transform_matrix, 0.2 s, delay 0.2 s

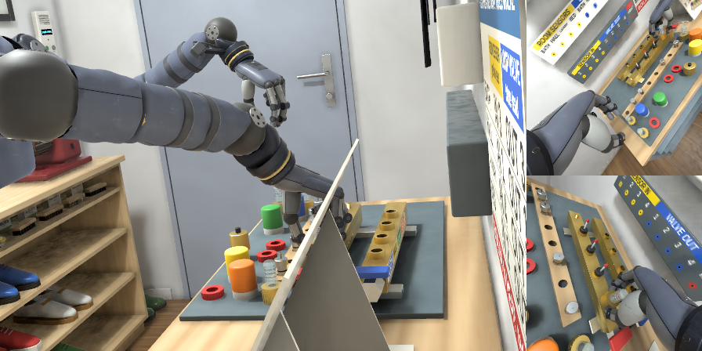R 614 -42 81, 0 0 -100, 85 52 0, 26, tips 15 27 124, 24 68 125, 6 68 125, -10 40 63, -21 39 57. L 502 402 214, 0 0 -100, -86 51 0, 31, tips 15 -23 124, 24 -70 125, 7 -70 125, -10 -40 66, -21 -39 60. Base. Camera 688 -990 399, -15 97 -21, 98 12 -14
right matrix: -0.522 0.853 -0.001 0.614 0.853 0.522 0.002 -0.042 0.002 0.000 -1.000 0.081; gripper: 0.026; thumb: 0.015 0.027 0.124; index: 0.024 0.068 0.125; middle: 0.006 0.068 0.125; ring: -0.010 0.040 0.063; little: -0.021 0.039 0.057
left matrix: -0.506 -0.862 0.001 0.502 -0.862 0.506 0.000 0.402 -0.001 -0.001 -1.000 0.214; gripper: 0.031; thumb: 0.015 -0.023 0.124; index: 0.024 -0.070 0.125; middle: 0.007 -0.070 0.125; ring: -0.010 -0.040 0.066; little: -0.021 -0.039 0.060
base: 0.000 0.000 0.000

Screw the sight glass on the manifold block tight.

right matrix: 0.102 0.995 0.001 0.616 0.995 -0.102 0.001 -0.041 0.001 0.001 -1.000 0.081; gripper: 0.011; thumb: 0.016 0.040 0.121; index: 0.023 0.063 0.124; middle: 0.006 0.064 0.123; ring: -0.010 0.040 0.058; little: -0.021 0.040 0.053
left matrix: -0.506 -0.862 0.001 0.502 -0.862 0.506 0.000 0.402 0.000 0.000 -1.000 0.213
